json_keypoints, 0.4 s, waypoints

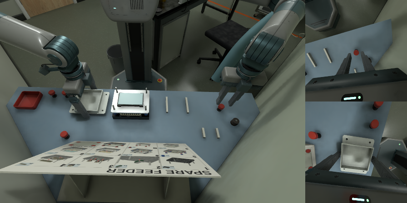R 553 -142 25, 0 0 -100, -100 1 0, 128. L 566 424 64, 0 0 -100, 12 99 0, 39. Base. Camera 921 121 578, -56 1 -83, -1 100 2
{"right": {"points": [553.3, -141.8, 144.7, 626.9, -142.2, 24.5, 479.0, -141.1, 24.9]}, "left": {"points": [566.1, 423.4, 184.2, 569.7, 453.1, 64.3, 562.4, 394.7, 64.1]}, "base": [0.0, 0.0, 0.000]}

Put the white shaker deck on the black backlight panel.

{"right": {"points": [553.8, -142.8, 143.3, 607.4, -143.1, 23.1, 499.5, -142.3, 23.5]}}
